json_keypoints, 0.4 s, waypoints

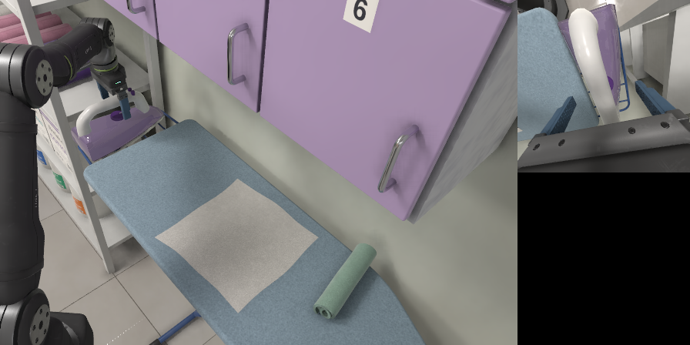R 21 670 981, 3 3 -100, -71 70 0, 110. Camera 424 -324 1770, 2 70 -72, 100 4 6
{"arm": {"points": [17.6, 667.1, 1100.8, 67.6, 624.7, 981.0, -24.7, 716.3, 980.8]}}

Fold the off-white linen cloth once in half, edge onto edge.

{"arm": {"points": [19.9, 621.1, 1149.8, 88.6, 598.2, 1034.1, -3.7, 689.7, 1034.2]}}
